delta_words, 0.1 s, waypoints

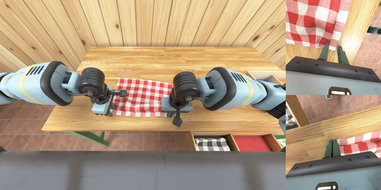R 129 431 185, -1 100 -1, -100 -1 1, 2. L -157 430 205, 0 100 1, -10 1 -99, 28. Base. Head 0 55. Camera 1246, 0 82 57, 100 0 0

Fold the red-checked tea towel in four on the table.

R cw 1 tipright 1 open 1 L right 1 away 6 tipaway 0 B500500500 E499500
